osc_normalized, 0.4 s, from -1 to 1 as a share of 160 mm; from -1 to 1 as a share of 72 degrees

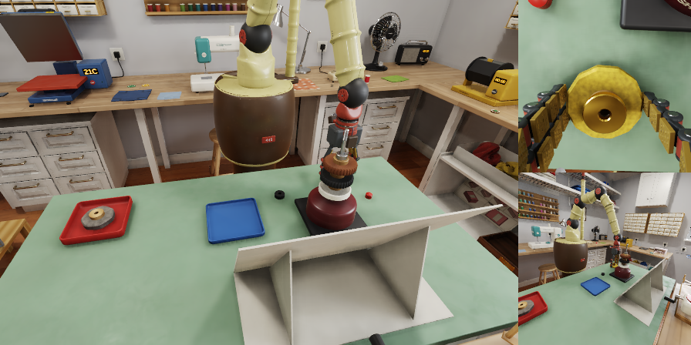R 541 112 27, 0 0 -100, -5 -100 0, 82. Base. Camera 1150 -380 547, -77 28 -57, 33 94 0

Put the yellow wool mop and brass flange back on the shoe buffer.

[0.002, -0.004, 0.244, 0.000, 0.000, 0.000, -0.11, 0.000, 0.000, 0.000]
